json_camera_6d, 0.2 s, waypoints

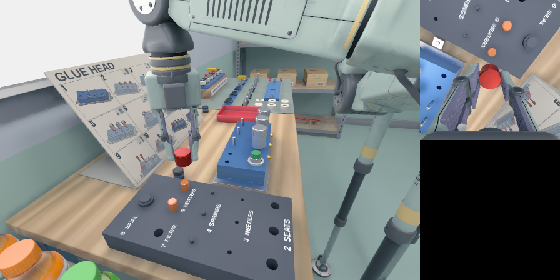R -55 18 392, 4 88 47, -98 13 -15, 32. Base. Camera 277, -6 -87 -48
{"arm": {"position": [-0.055, 0.018, 0.392], "rotation": [0.191, 0.457, -0.868, -0.981, 0.129, -0.148], "gripper": 0.032}, "base": [0.000, 0.000, 0.000]}

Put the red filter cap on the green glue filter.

{"arm": {"position": [-0.005, 0.003, 0.396], "rotation": [0.318, 0.442, -0.839, -0.946, 0.201, -0.253], "gripper": 0.023}, "base": [0.000, 0.000, 0.000]}
